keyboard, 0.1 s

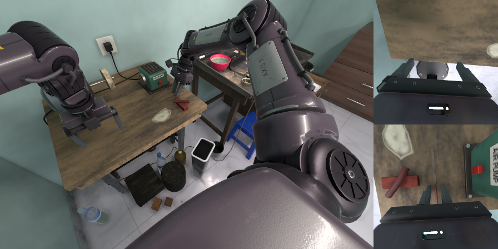R -56 480 609, -33 93 -18, -61 -7 79, 24. L -278 399 284, 0 100 0, 78 0 62, 110. Camera 497, 0 77 64, 100 0 0

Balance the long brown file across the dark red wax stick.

R> x18
